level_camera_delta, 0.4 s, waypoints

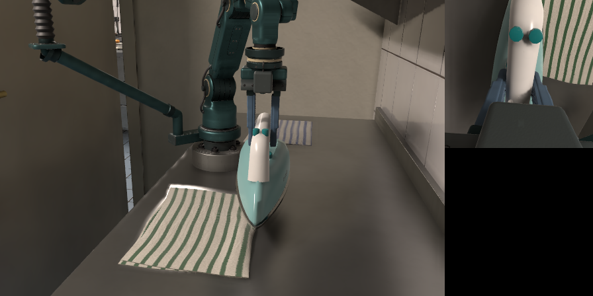R 78 226 742, 1 100 3, -99 1 15, 29. Camera 379, 0 31 95, 100 0 0

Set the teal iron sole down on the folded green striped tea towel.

R411503464498509501471
